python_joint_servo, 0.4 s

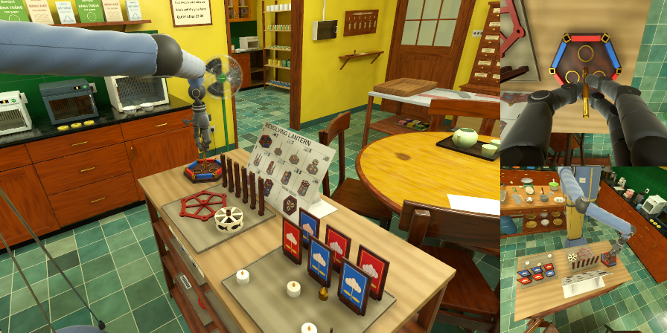R joints 82 4 -100 59 -78 -2 63, 889 84 140, 0 -2 -100, 11 99 -2, 0, tips 0 -9 175, 15 12 178, -15 2 174. Torso joints 895. Base. Camera 307 -1089 679, 52 72 -45, 80 -60 -5
arm.servo_j([1.435, 0.065, -1.744, 1.035, -1.363, -0.037, 1.091])
arm.gripper.move(0.000)
arm.move_thumb(0.000, -0.009, 0.175)
arm.move_index(0.015, 0.012, 0.178)
arm.move_middle(-0.015, 0.002, 0.174)
torso.move(0.895)
base.move(0.000, 0.000, 0.000)

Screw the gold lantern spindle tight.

arm.servo_j([1.374, 0.085, -1.612, 1.035, -1.432, -0.150, 1.866])
arm.move_thumb(0.000, 0.008, 0.166)
arm.move_index(0.015, -0.005, 0.170)
arm.move_middle(-0.015, -0.005, 0.170)
